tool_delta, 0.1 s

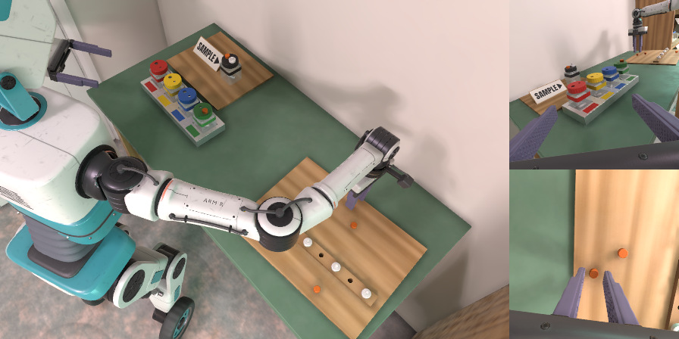R 274 948 503, 0 100 0, -77 0 -64, 32. L -489 878 940, 97 21 -10, -10 0 -100, 128. Base. Camera 996, 0 84 54, 100 0 0

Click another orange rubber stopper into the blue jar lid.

R499499507500500500500 L500500500 B500500500
